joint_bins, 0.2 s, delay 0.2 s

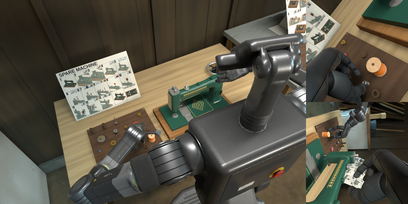R joints 8 62 -7 122 -74 53 85, 399 -212 281, 66 32 -68, -27 95 18, 10, tips 15 29 124, 15 64 125, 6 43 75, -10 40 66, -22 39 59. L joints 23 55 -56 113 25 -49 41, 395 212 44, 1 0 -100, -94 34 -1, 9, tips 15 -29 124, 15 -64 125, 6 -44 75, -10 -40 66, -21 -39 60. Torso joints 373. Base. Camera -245 318 1036, 64 -18 -75, -36 -93 -8

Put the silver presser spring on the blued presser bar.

128 128 128 128 128 128 128 27 128 128 128 128 128 128 128 128 128 128 128 128 128 128 128 127 127 128 124 126 131 128 25 128 128 128 128 128 128 128 128 128 128 128 128 128 128 128 128 128 128 128
